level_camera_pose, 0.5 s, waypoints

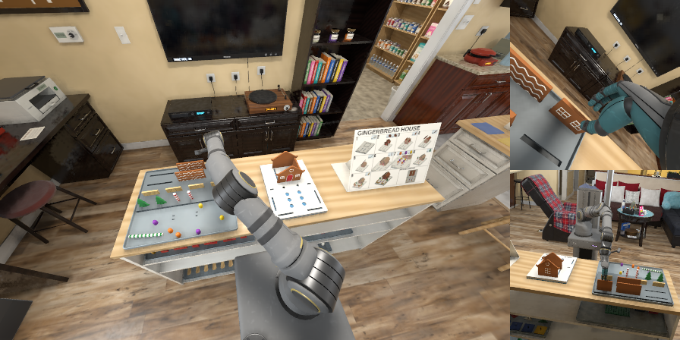R -189 606 620, 0 100 3, -18 -3 98, 29, tips 13 19 105, 20 60 106, 6 60 105. Base. Camera 1555, 0 76 65, 100 0 0
R453651405500600503482497598029t500500500i500500500m500500500 B500500500

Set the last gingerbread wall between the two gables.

R451653405500600503482497598029
